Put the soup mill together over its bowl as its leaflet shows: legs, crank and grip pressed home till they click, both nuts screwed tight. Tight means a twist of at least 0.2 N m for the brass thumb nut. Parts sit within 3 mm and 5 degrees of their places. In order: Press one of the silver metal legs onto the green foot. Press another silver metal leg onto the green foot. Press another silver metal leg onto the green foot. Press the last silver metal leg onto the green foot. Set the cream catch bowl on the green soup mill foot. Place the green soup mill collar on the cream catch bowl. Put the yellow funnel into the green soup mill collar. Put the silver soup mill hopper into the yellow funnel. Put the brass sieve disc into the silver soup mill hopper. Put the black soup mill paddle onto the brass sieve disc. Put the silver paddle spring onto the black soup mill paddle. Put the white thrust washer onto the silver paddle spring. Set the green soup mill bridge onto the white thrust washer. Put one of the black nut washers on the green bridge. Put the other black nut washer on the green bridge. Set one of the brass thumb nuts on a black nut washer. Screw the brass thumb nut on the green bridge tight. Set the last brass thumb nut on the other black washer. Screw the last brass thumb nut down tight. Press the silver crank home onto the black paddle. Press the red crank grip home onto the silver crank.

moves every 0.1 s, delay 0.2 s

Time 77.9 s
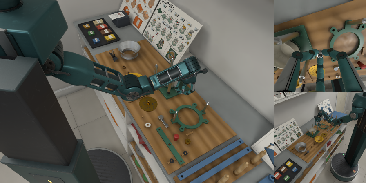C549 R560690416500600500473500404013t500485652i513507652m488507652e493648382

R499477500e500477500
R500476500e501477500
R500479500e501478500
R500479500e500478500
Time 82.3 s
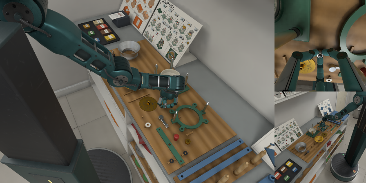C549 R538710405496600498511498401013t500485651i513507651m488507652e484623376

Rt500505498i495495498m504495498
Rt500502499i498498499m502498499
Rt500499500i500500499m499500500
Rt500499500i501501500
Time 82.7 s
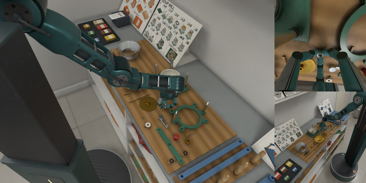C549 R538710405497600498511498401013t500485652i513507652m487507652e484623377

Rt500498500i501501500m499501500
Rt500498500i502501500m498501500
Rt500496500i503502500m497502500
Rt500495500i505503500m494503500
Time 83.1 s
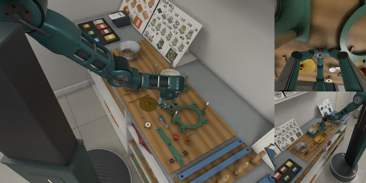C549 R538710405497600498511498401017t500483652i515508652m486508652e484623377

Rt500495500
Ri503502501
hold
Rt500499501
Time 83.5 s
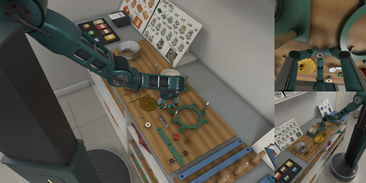C549 R538710405497600498511498401028t500477652i519511652m481511652e484623377

Rm499501500
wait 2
R500491500
R500482499
R501476495499496498500
R502475490498491495500
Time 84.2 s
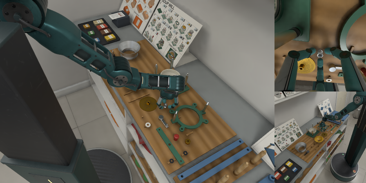C549 R538706405497600498511498401031t500476653i520512653m479512652e481625376

R504475483498484491500
R505476478498480488500
R506476475498477486500
R507476473499476486500
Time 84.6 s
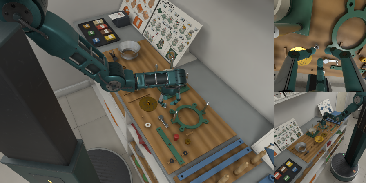C549 R540696399510599496531493405031t500476653i520512653m479512652e475630373

R507476473501476486500
R507479473502476486500
R506485476503479488500
R506491480503482490500
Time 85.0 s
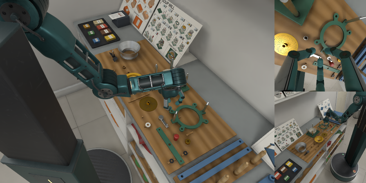C549 R544685388532595504559484421031t500476653i520512653m479512652e470633367

R505495485502487492500
R503498490501491495500
R501500495501495498500
hold
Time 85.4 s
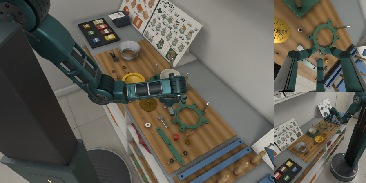C549 R545683381540590514571479433031t500476653i520512653m479512652e469634363

hold
hold
R501509500499501503500t500499500i502501500m499501501
R502519500498501505500
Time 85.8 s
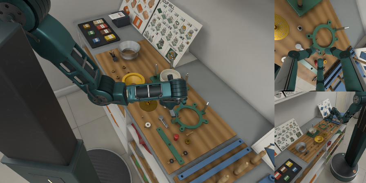C549 R546683381541590516573479435031t500476653i520512653m479512652e469634363

R501528500498501504500m499501500
R501532500499500502500
R500534500
R499531500
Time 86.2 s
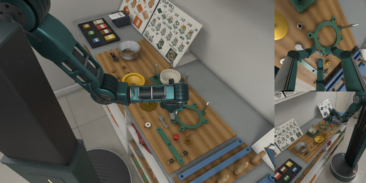C549 R546694381536592514574481435034t500475653i522513653m478513652e473632363

R499525500
R500518500
R500509500
hold
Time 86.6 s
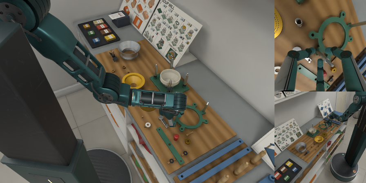C549 R546705381536592514574481435034t500475653i522513653m478513652e475631363

hold
Rt500504500i497498500m502499500
Rt500506500i495497500m504498500
Rt500506500
Rt500506500i495497500m504498500
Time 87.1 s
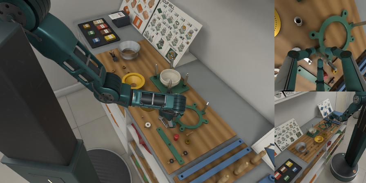C549 R546705381536592514574481435029t500478653i520511653m479512652e475631363

Rt500506500i495497500m504498500
Rt500506500i495497500m504498500
Rt500506500i495497500m504498500
R500500500t500501499i495497499m504498500
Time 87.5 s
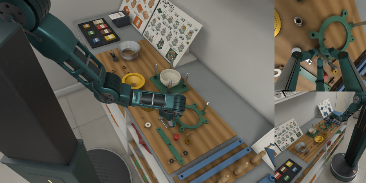C549 R546705381536592514574481435016t500485653i514508653m484509652e475631363

Ri499499499m504497500
Rm504497500
Rt500502499i497498499m501499499
Rt500511495i486492492m512493492
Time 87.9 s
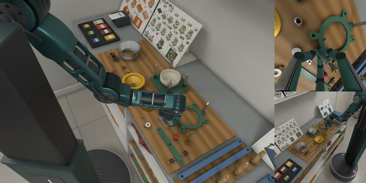C549 R546705380536592514574481435011t500486652i512507653m488507653e475631363

Rt500517491i478487486m520488486
Rt500518490i476486483m522487484
hold
Rt500518490i476486483m523487484
Ri476486482
Rt500519489i475486482m524486483
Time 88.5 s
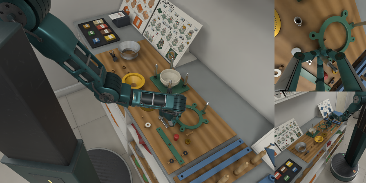C549 R546706381536592514574481435006t500489651i510506652m489506651e475631363

Ri475486481
Ri474486480m525486482
Rt500520488i473485480m525485481
Ri473485479m526485481
Rt500521487i472485478m526485480
R499495500i472485478m527484480
R499488500t500522486i471484477m528484479
R500483500i470484476m528484478
R500480500t500523485i469483474m529483477
R500479500i469483474
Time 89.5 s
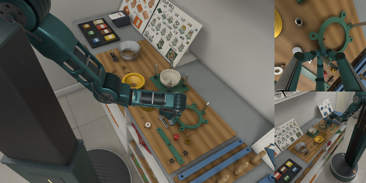C549 R546702381535593514574482435006t500490651i510506652m489506651e474631363

R500480500i469484474
R500485500i469484474
R500491500i469484474
Ri469484474
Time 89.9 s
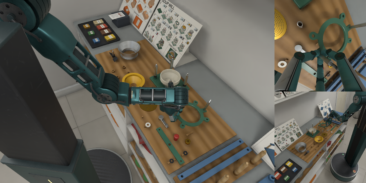C549 R546694381535593514574482435006t500490651i509505652m489506651e473632363

Ri469484474
R500499500501500498500i469484474
Ri469484474
Ri469484474
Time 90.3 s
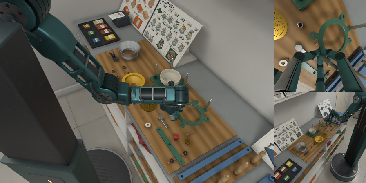C549 R546694381535593514574482435006t500490651i509505652m489506651e473632363

Rt499523485i469484474
Rt499523485i469484474
R499500500t499523485i469484474
Rt499523485i469484474
Rt499523485i468485474
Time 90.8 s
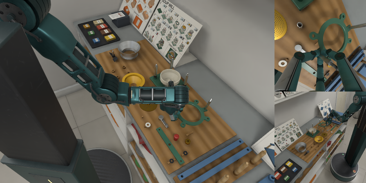C549 R546694381535592514574482435006t500490651i509505652m489506651e473632363

Rt499523485i468485474
Rt499523485i468485474
R500497501501501498500t499523485i468485473
R499492507501503498500t499523485i468485473
R497486514501507498500t499523485i468485473
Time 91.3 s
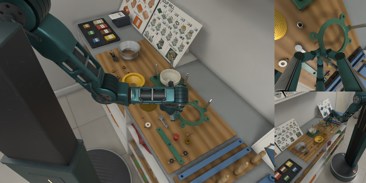C549 R546694381536592514573482435006t500490651i509505652m489506651e472632363

R496479522500510498500t499523485i468485473
R496474527500512497500t499523485i468485473
R496472530501513497500t499523485i468485473
R496472530501514497500t499523485i468485473
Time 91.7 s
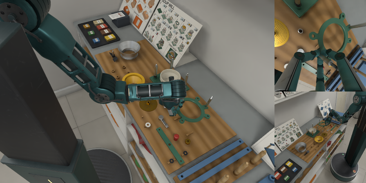C549 R545688387538592510566481427006t500490651i509505652m489506651e468634367

R496473530500514497500t499523485i468485473
R497474530500514497500t499523485i468485473
R496475532501515497500t499523485i468485473
R496476533501515497500t499523485i468485473
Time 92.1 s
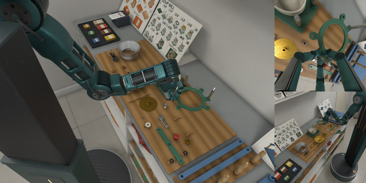C549 R544675402541591500547479414006t500490651i509505652m489506651e465635373

R496478534500515497500t499523485i468486473
R496480535500516497500t499523485i468486473
R495481536499516497500t499523485i468486473
R495482536499516497500t499523485i468486473
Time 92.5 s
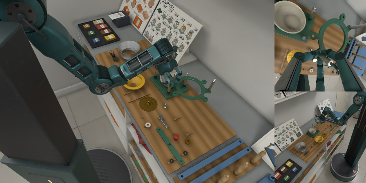C549 R543667414542590492528478407006t500490651i509505652m489506651e466634380

R495482537499517497500t499523486i468486474m529483478
R495483537499517497500t499523486i468486474
R496483537499517497500t499523486i468486474
R496483537499516497500t499523485i467486473
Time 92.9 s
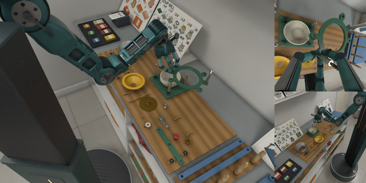C549 R541660429541589480504477403006t500490651i509505652m489506651e468630391

R495483537499516498500t499523485i467486473
R495483536499517498500t499523485i467486473
R495483536499517498500t499523486i467486474
R496483536498516497500t499523486i467486474
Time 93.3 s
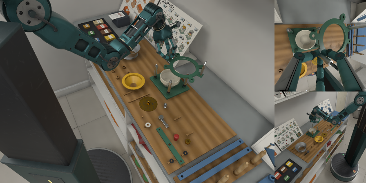C549 R539654445536588470480476405006t500490651i509505652m489506651e471622405

R496483536498516498500t499523486i467486473
R496483535498516498500t499523486i467486473
R496486528498513498500t499523485i467486473
R497489520499509498500t499523485i467486473
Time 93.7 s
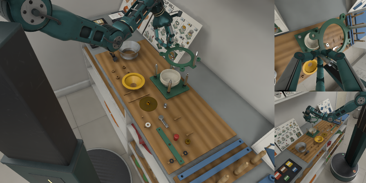C549 R538648460528587460457474414006t500490651i509505652m489506651e474607420

R498494509t499523485i467486473
R499496502t499522486i467487473
R499498499499500500500t499522486i467487473
Rt498522486i467487473
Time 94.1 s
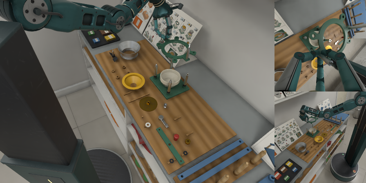C549 R537644467524587456447474419006t500490651i509505652m489506651e475600425

Rt498522486i467487473
R500499500498500499500t498522486i467487473
R500503500t498522486i467487473e501501501
R499509500t498522486i467487473e500509501
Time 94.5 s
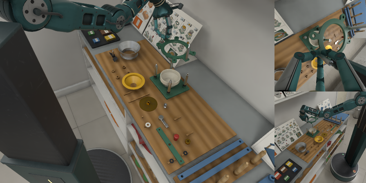C549 R537644467524587456447474420006t500490651i509505652m489506651e475599425

R499517499t498522486i467487473e500517500
R499523499t498522486i467487473e500521500
R499524500t498522486i467487473e500521500
R499523500t498522486i467487473e500520500
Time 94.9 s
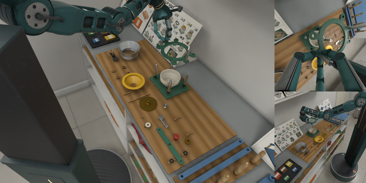C549 R537652467524586456447474420006t500490651i509505652m489506651e475605425

R499518500t498522486i467487473e501519501
R499518499t498522486i467487473e501520501
R500519500t498522486i467487473e501520501
R500520500t498522486i467487473e501521501
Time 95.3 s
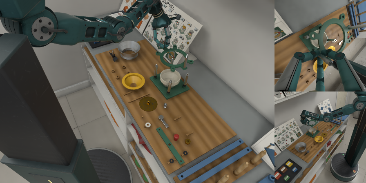C549 R537660467524586456447474420006t500490651i509505652m489506651e475614425

R499520500t498522486i467487473e501522500
R499518500t498522486i467487473e500521500
R499513499t498522486i467487473e501517501
Rt498522486i467487473e501509501
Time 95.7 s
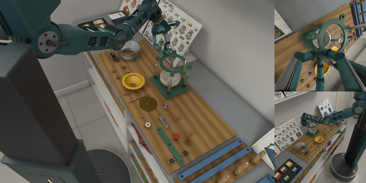C549 R537671467524586456447474420006t500490651i509505652m489506651e475624425

Rt498522486i467488473m529483478
Rt498522487i467488473m528483479
Rt498521487i467488473m528483479
Rt498521487i467488473
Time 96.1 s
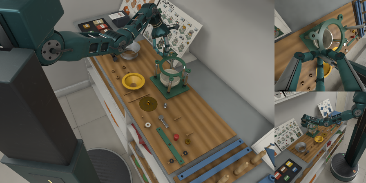C549 R537672467524586456447474420006t500490651i509505652m488507652e475627425

Rt498521487i467488473
Rt498521487i467488473
R499498500t498521487i467488473e501503501
Rt498521488i467488473e501507502
Rt498521488i466488473e502510502
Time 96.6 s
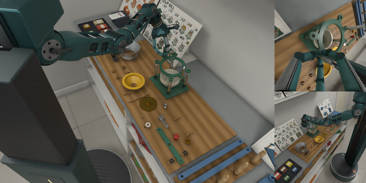C549 R537672467524586456447473420006t500490651i509505652m488507652e475627425

R499498500499500500500t498521488i466488473e502511503
Rt498521487i466488473m529483478e502512503
Rt498521487i466488473e502512503
Rt498521487i466488472e502511503
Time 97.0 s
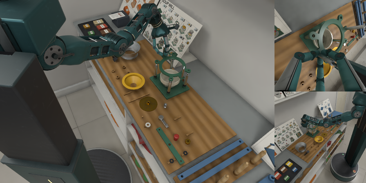C549 R537672467524586456447473420006t500490651i509505652m488507652e476632426

Rt498521487i466488472e502509503
Rt498521488i466488473m528483479e502508503
R500499500t498520488i466488473
Rt498520487i466488472m529483478e501503502
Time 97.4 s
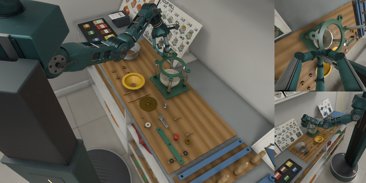C549 R537672467524587456447473420006t500490651i509505652m488507652e477637427

Rt498520488i466489473
Rt498520488i466489473
Rt498520488i466489473m528483479
Rt498520488i466489473
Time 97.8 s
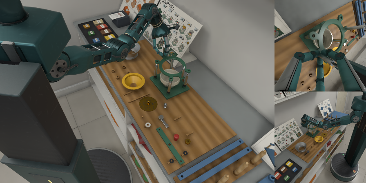C549 R537672467524586456447473420006t500490651i509505652m488507652e477638428

Rt498520488i466489473
Rt498520488i466489472
R499502500497500500500t498520488i466489472
R499505501494500501500t498520488i466489472
R499506502493499501500t498520488i466489472
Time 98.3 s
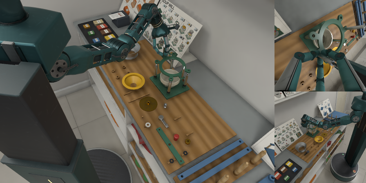C549 R537672467523586455447472420006t500490651i509505652m488507652e477638428

R500505502494499501500t498520488i466489472
R499505502494500501500t498520488i466489472
R499505501495500501500t498519488i466489472
R499503500496500501500t498519488i466489472
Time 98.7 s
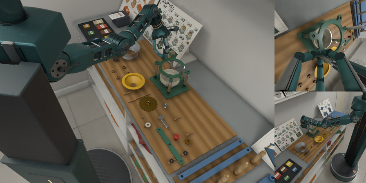C549 R537676467521582447448463423006t500490651i509505652m488507652e478631431

Rt498519488i466489472
Rt498519488i466489472m529483478
Rt498519489i466490472
Rt498519489i466490472m529483479
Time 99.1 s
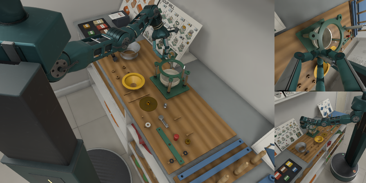C549 R537676467520581445449461424006t500490651i509505652m489507652e478627432

R500501500t498519489i466490472
R500504500t498519489i466490472
R500506500499500499500t498519489i466490472m530483477
R500506500t498519489i465490472
R499503500t497519489i465490472m529483478
